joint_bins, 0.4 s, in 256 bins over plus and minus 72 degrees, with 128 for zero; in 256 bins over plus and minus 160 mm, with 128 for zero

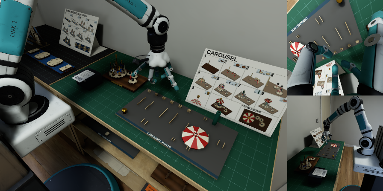R joints 26 21 105 -2 50 -28, 534 -234 187, 5 -5 -100, 100 7 4, 31, tips 0 -24 133, 113 -37 129, 14 19 133, -14 19 133, -112 -36 130. Torso joints 684. Base. Camera -31 -570 644, 61 45 -65, 60 -80 1

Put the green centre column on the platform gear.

142 146 100 130 139 111 51 128 128 128 128 128 128 128 128 128 128 128 128 128 128 128 128 128 128 128
